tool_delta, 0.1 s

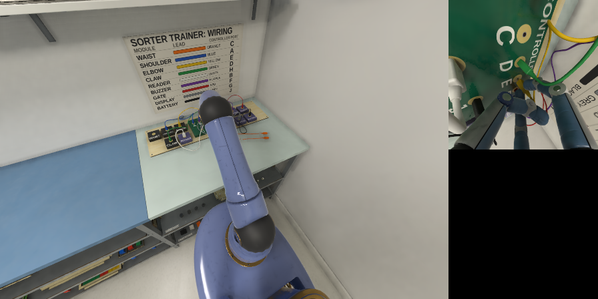R -52 601 804, 7 73 68, 1 -68 73, 18, tips 0 28 100, 11 3 143, -12 0 143. Base. Camera 654, 0 77 64, 100 0 0

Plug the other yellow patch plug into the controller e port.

R500492505501500500485t500500500i486495492m515498492 B500500500
